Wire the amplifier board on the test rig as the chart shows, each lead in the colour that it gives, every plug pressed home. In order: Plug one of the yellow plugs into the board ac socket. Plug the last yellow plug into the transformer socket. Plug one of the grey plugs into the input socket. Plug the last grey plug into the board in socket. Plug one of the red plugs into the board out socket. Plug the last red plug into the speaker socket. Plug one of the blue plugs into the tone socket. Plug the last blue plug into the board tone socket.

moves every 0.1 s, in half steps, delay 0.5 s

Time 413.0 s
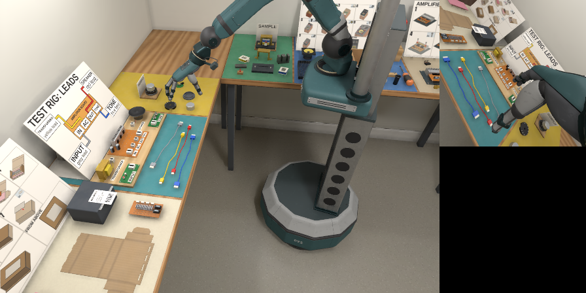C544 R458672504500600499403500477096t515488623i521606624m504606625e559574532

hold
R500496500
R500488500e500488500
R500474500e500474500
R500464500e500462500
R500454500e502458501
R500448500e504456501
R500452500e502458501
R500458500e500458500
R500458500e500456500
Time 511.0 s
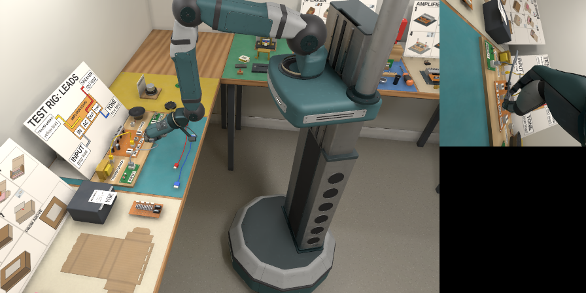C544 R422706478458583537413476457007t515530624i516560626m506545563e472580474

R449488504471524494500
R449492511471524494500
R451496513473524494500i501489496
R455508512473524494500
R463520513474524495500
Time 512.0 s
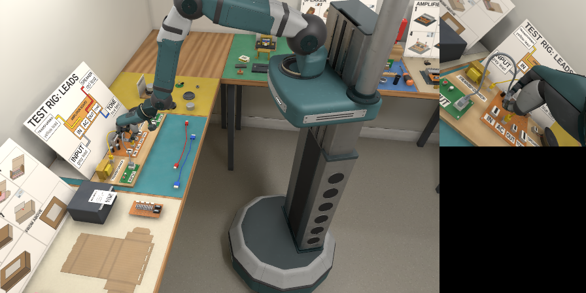C544 R399701475476597498403476510007t515530624i516560625m506545563e474575474

hold
hold
R500500500
hold
R500502500499500502500
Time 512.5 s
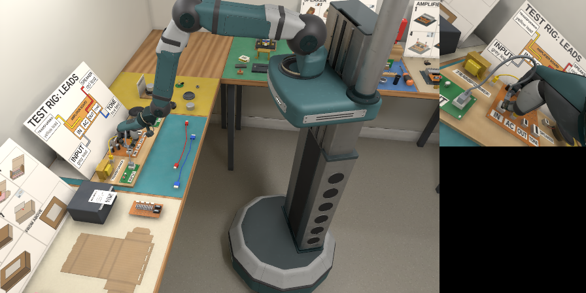C544 R398712477477597495404478516007t515530624i516560625m506545563e471585476

R502508501500500508500
R506514500501502513500
R506514500499502510500
R504512499
R507508498
R507504496501498498500
R501502496500498484500
R494502498498500470500
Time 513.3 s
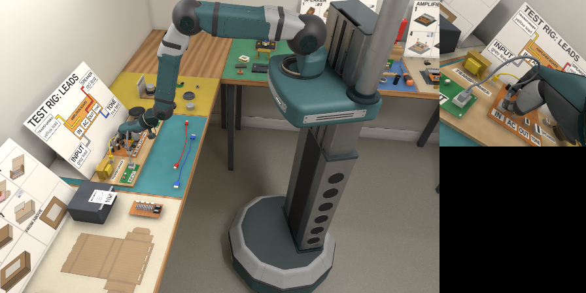C544 R399713477472596495405473516007t515530624i516560625m506545563e471588476

R493504502497502474500
R495504503499502483500
R498504506499500489500
R499504510500502494500
R499502512500502494500
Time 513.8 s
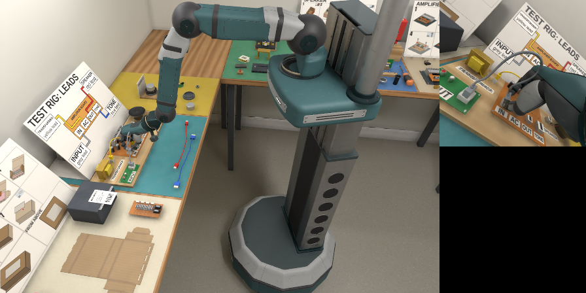C544 R399715476474596495404475516007t515531624i515561625m506545563e471588476

R499502510500502494500
R500504506
R501506504
hold
hold
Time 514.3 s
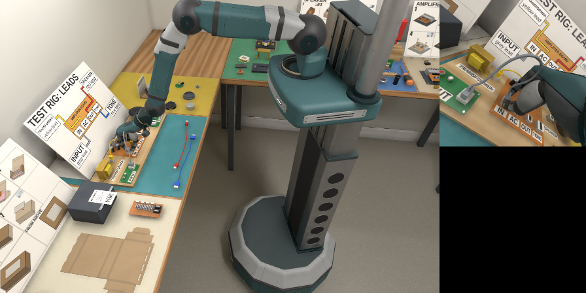C544 R399715477489599493402490517007t515531624i516560625m506545563e471587476

hold
R500498500
R501492498
R499488498500498500500
R499484498
